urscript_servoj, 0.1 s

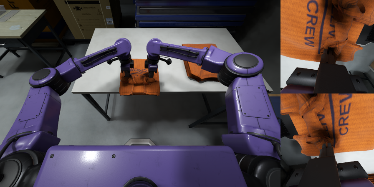R joints 97 20 72 76 -52 -92 -8, 565 -71 51, 0 0 -100, 100 0 0, 5. L joints 82 24 94 77 -62 -108 -2, 568 85 51, 0 0 -100, -100 1 0, 4. Torso joints 689. Base. Head 0 60. Camera 117 0 588, 50 0 -87, 0 -100 0
servoj([1.6967, 0.3482, 1.2608, 1.3329, -0.9075, -1.6097, -0.1442]) # right
rq_move(243) # right
servoj([1.4378, 0.4134, 1.6343, 1.3501, -1.0886, -1.8886, -0.0386]) # left
rq_move(245) # left
set_torso([0.689])
set_base([0.000, 0.000, 0.0000])
set_head([0.0012, 1.0491])

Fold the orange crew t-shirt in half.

servoj([1.6929, 0.3466, 1.2593, 1.3286, -0.9137, -1.6029, -0.1485]) # right
rq_move(240) # right
servoj([1.4350, 0.4121, 1.6329, 1.3475, -1.0960, -1.8820, -0.0422]) # left
rq_move(240) # left
